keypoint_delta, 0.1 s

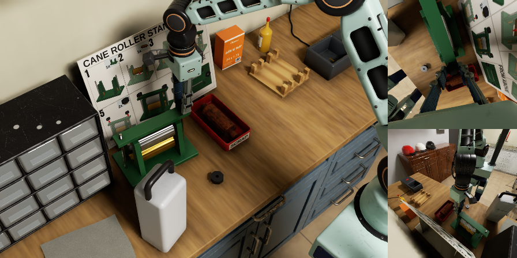R -20 872 808, 0 100 0, -47 0 88, 34. Base. Camera 1876, 1 77 63, 100 -1 0

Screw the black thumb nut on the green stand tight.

R501500500478500527527500472
